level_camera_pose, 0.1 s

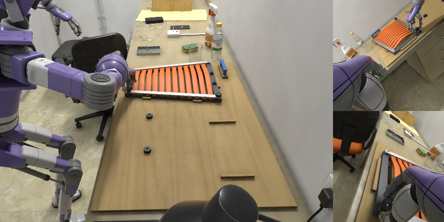R -207 654 1043, 0 100 -1, 29 1 96, 29, tips 15 25 124, 24 69 125, 6 69 125, -10 40 66. L -553 495 1363, 0 100 1, -99 0 14, 96, tips 15 12 123, 21 -106 124, 4 -106 125, -13 -107 122. Base. Camera 1479, -2 61 79, 100 3 0
R448664511500600499529501596029t500500500i500500500m500500500r500500500 L362624591500600501401500514096t500500500i500500500m500500500r500500500 B500500500

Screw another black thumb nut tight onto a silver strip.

R449663511500600500516500599029i501500500
